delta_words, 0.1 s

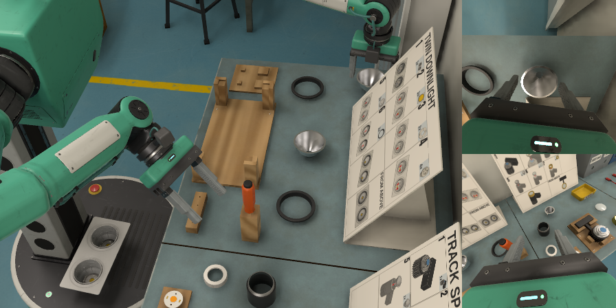R -99 862 660, 65 60 -47, -58 -1 -82, 66. L 300 1016 1171, 0 100 0, 93 0 -36, 87. Base. Camera 1868, -5 74 67, 100 6 0

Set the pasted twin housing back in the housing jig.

R left 27 near 28 tipaway 5 tipleft 6 L right 0 B500500500
